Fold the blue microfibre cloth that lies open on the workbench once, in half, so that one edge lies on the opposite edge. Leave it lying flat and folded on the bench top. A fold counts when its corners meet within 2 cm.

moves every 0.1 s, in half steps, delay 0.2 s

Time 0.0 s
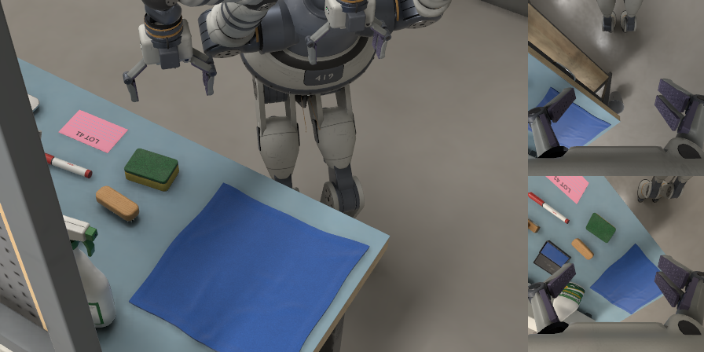C550 R457775531500600500598500521120e497750576 L539786567500600500598500521120e595749597

hold
R513504493500502500500 L511500502
R531510483498506500493 L526500507e529510494
R553516472498510500500 L543500509e543514493
R570520463496512499483 L555500509e552512503
R579526459496516499500 L553500509
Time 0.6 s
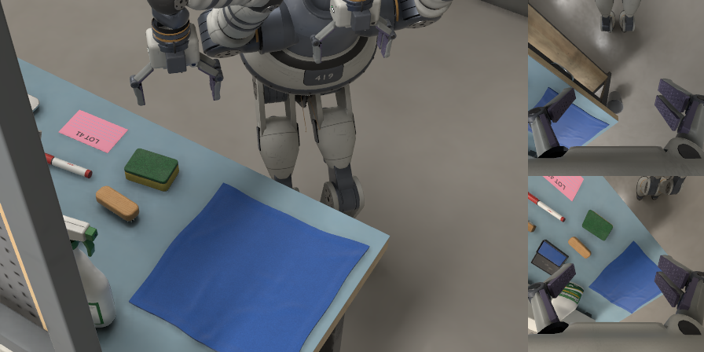C550 R462776529500600499598500518120e499751575 L542786568499600500598501521120e598750597

R583530458494518499487 L543500509
R581534456494520499500e532508514 L526500507
R579536459493520497500e512488528 L511500504
R577534459493520497487e503486524
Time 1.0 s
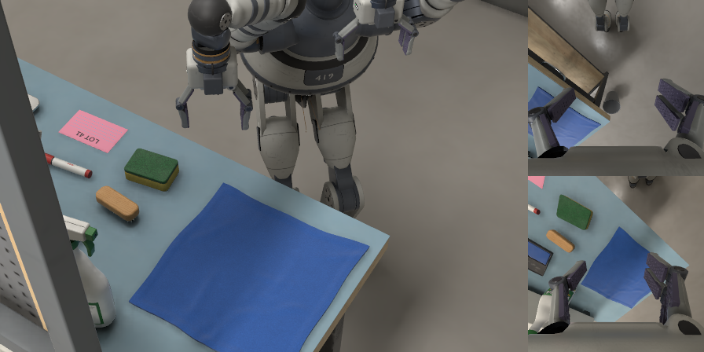C550 R479782520499600496600501506090e508756574 L553786569499600499598501521120e608751599

R579534457493520497500e504494509
R579538457493522497487e507500503
R579544459493522495500e506504501
R578548463491522496489e506506501 L500500500
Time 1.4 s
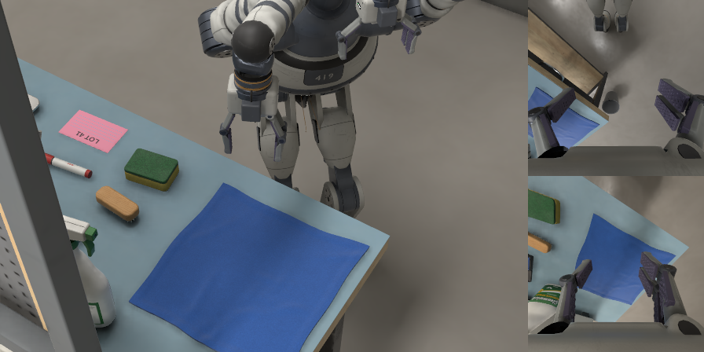C550 R496790511499600493599500490074e510755577 L553786570500600500598501521120e609752600

R578548465491522496500e508508498
R578546463491520496500e510514490
R576546462491520496500e510522479
R573552460493520495500e509530474
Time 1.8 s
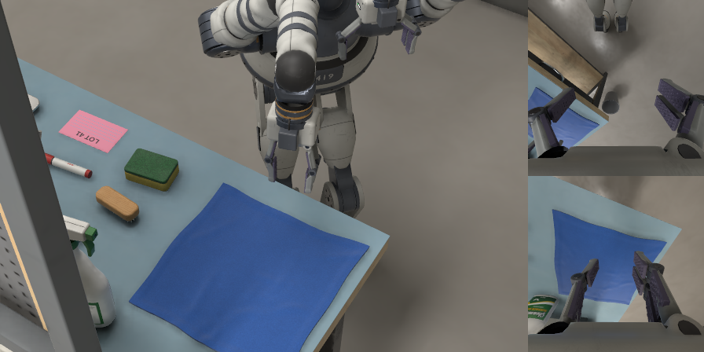C550 R513801503499599488596498473056e512757576 L553785570500600500598500521120e609752599

R571554460493518495500e509536467
R569552461493516495500e509540467
R566556464493516495500e509546463
R555550470495512497500e502542469
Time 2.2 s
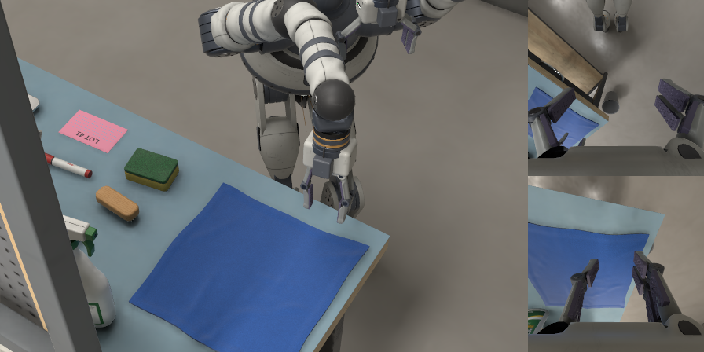C550 R529812494499599484591494460056e514763570 L553786570500600500598500521120e609752600

R541544479495508497500e501530475
R523524485495506497500e499516488
R509512492
hold
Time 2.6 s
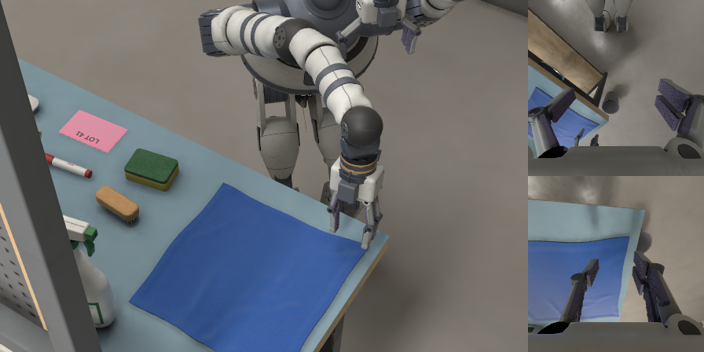C550 R539823489499598481587492452056e515773563 L553786570500600500598500521120e609751600

hold
hold
R500516500502500502480
R500532502505500503500e496512489
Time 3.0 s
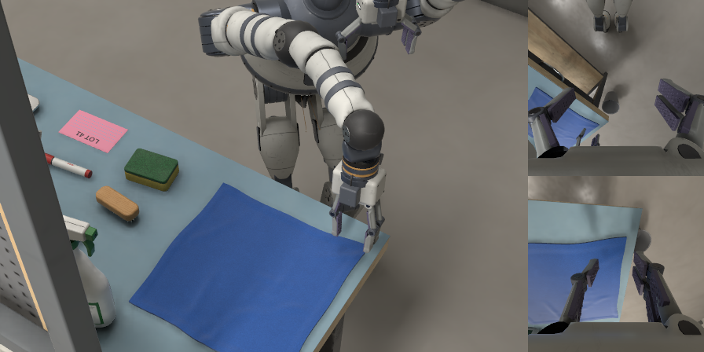C550 R540823488499598480587491452056e515774562 L553786570500600500598500521120e609752599

R500538502507500503500e490512490
R500532500504500501500e494510489
R500524500502500502500e496508491
R500522500502500502500
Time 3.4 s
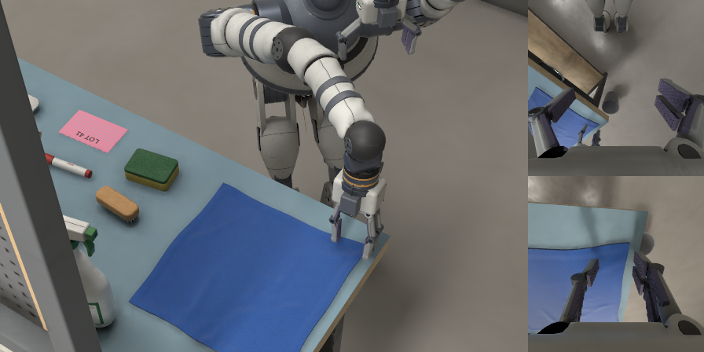C550 R540829489497599484587494451052e514776560 L553786570500600500598500521120e609752599

R500516500
R500510500502500500486
R498506502
R495506503500500500490e494488499
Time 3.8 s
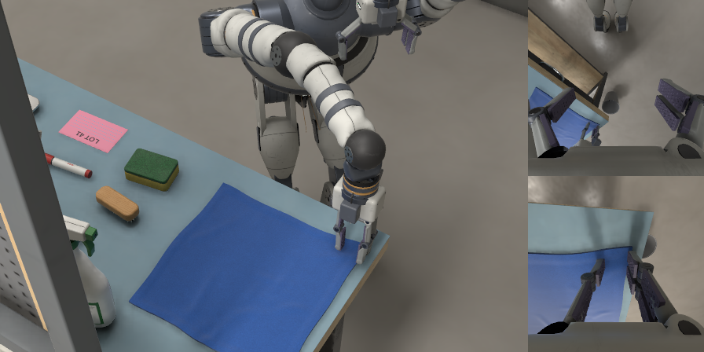C550 R540833489497599485587496451033e514777559 L553786570500600500598500521120e609752599

R491506504500500500490e488482502
R489506506500500500492e489480504
R489506506500500500494
R491504506
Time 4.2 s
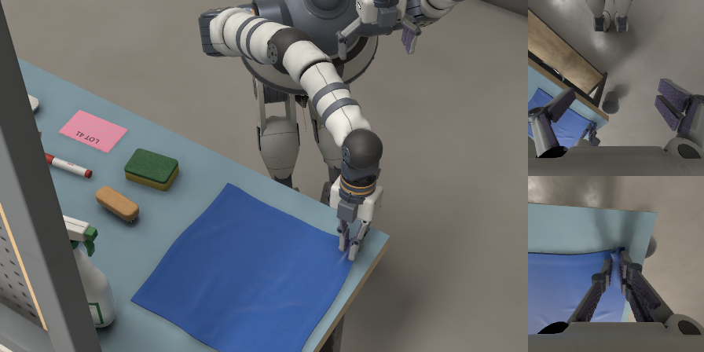C550 R539834489497599485587495451010e512775559 L553786570500600500598500521120e609752599

R493504504
Re493498495
R498500500500500502490
R498496500
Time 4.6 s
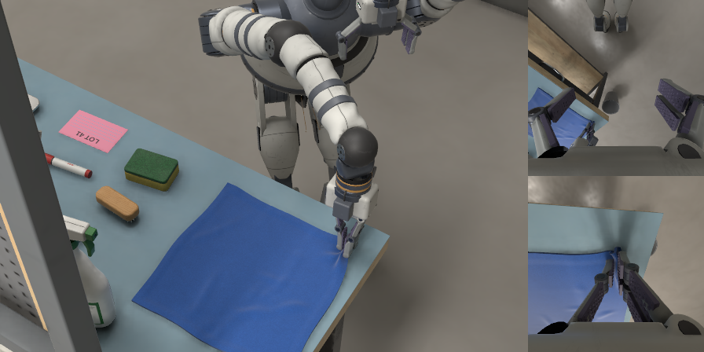C550 R537834490497599485587495451006e511772560 L553786570500600500598500521120e609752599

R494480501
R489462504
R476444513502500500500
R462434522506500499500
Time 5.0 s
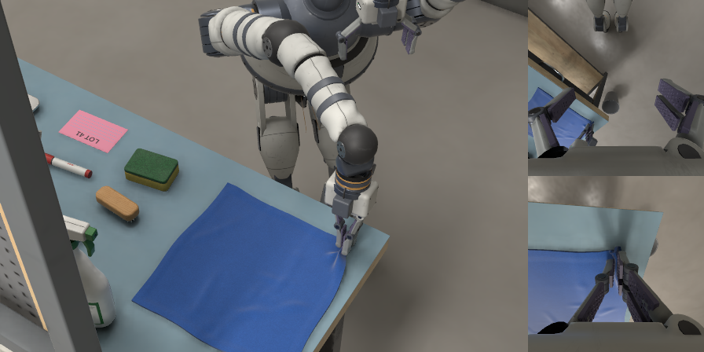C550 R536831491497599485587496451004e510771560 L553786570500600500598500521120e609752599

R449438529506500499500
R440448535506500501500
R440460537506502501500
R442472535508502500500e454460524
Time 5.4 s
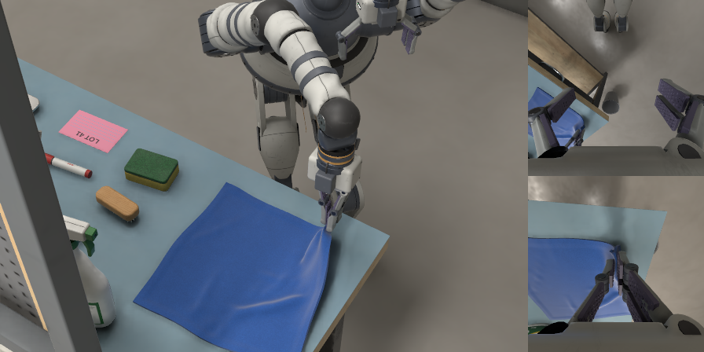C550 R527818496498599487587495451004e504762565 L553786570500600500598500521120e609752599

R443484532508500500500e406470499
R449490529506500501500e372488482
R456490524504500499500e386502481
R476492511e441506490
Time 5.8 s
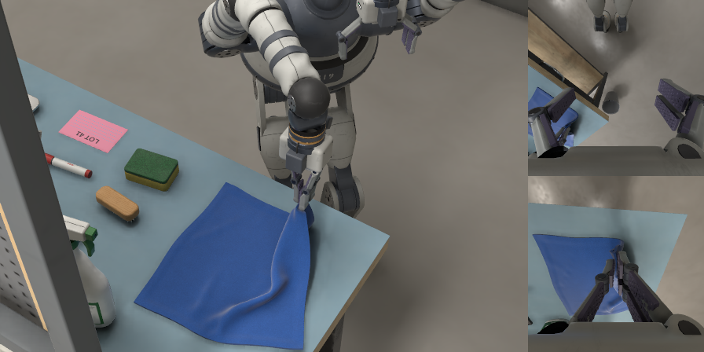C550 R515813503498600492587498451004e491753569 L553786570499600500598501521120e609752599

R495498503e485504495
Re500502498
R500500500
hold
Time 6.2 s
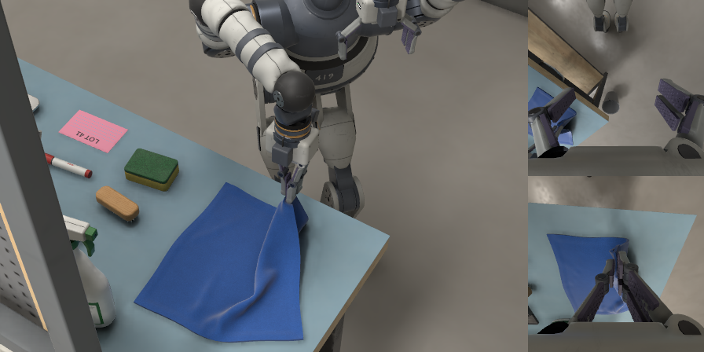C550 R511811505499600493587498451004e476753567 L553786570500600500598501521120e609752599

R489502506e479504498
R471502516502500500500e446508497
R451506529504500499500e418514497
R436514538506500499500e400524499
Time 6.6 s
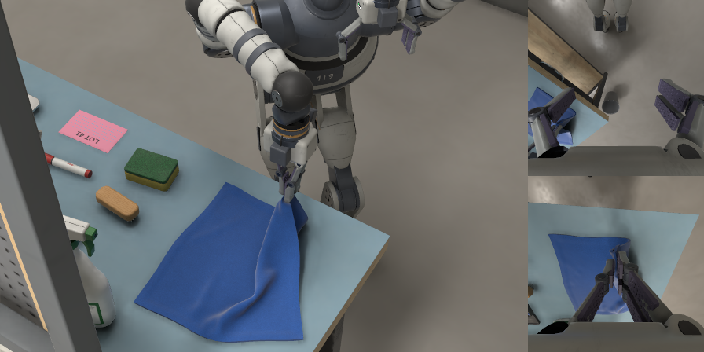C550 R510811506498600493587498451004e474753567 L553786570500600500598500521120e609752599

R431530543508500498500e398534501
R431544543508500500500e405542504
R440554537508500500500e419546503
R453562528e432552498
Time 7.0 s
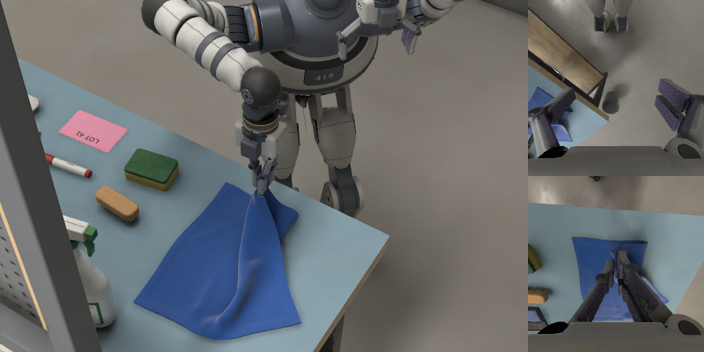C550 R495816515500600496587498451004e454758567 L553786570499600500598501521120e609752599

R467558519e449550492
R480544512e467542491
R491526506502500500526e482528492
R496516503e492520491
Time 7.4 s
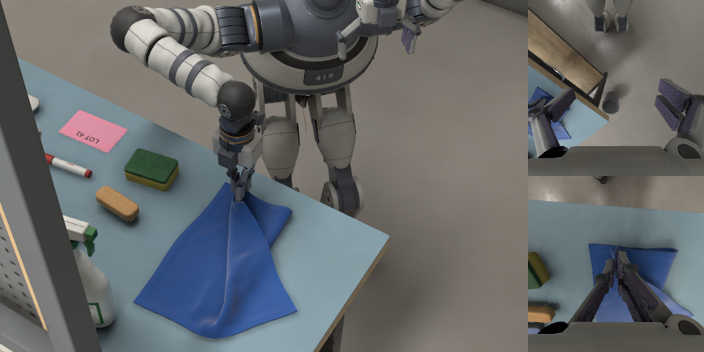C550 R486828520500600499587499451004e438769567 L553786570500600500598501521120e609752599

Re497510495
hold
hold
hold
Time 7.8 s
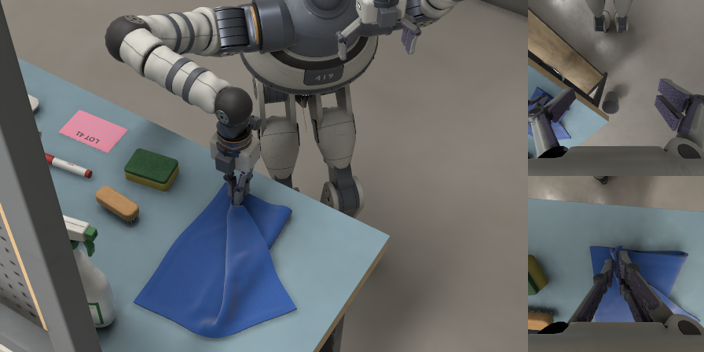C550 R485831521500600499587499451015e435773566 L553786570500600500598500521120e609752599

hold
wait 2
R503480493e505502495
R505460483e512504487
R512450459495490497500e522508477
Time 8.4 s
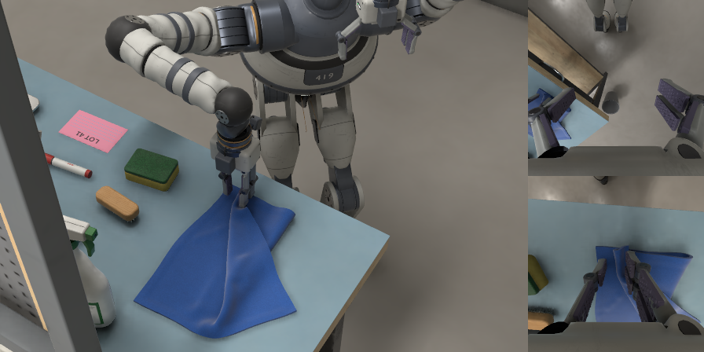C550 R485831521500600500587500451031e435773566 L553786570500600500598500521120e609751599

R519452435489480494506e531504473
R523462426487472495500e537500474
R525472425482470494500
R523480426480468494500
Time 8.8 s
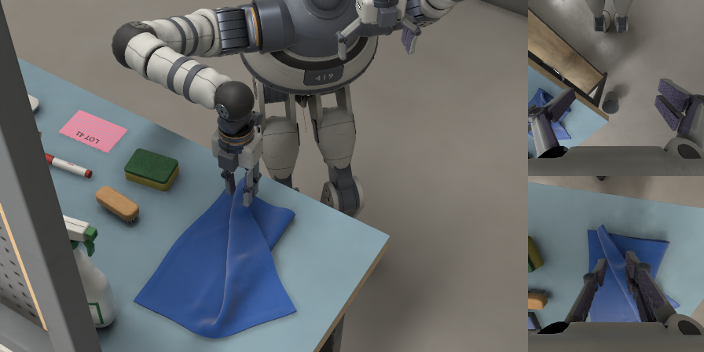C550 R488821512503600496590496457031e439774562 L553786570500600500598500521120e609752599

R520484428480468494505
R522490430478468494500
R520494430477468497500
R520496430477470497500
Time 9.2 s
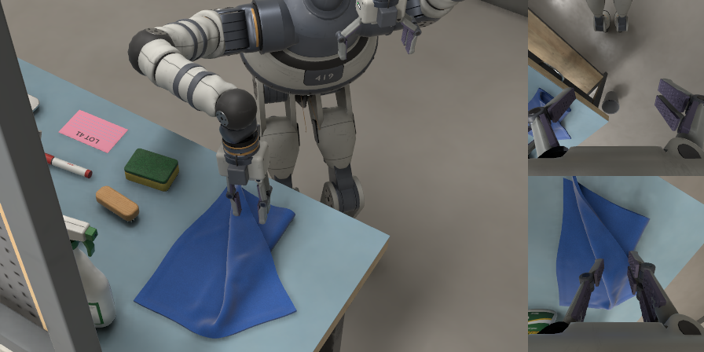C550 R493816497510599486597488480042e447774557 L553786570500600500598500521120e609752599

R522498430477470497500
R522502430477470499500e530522477
R522508428477470499500
R525514423475470499500
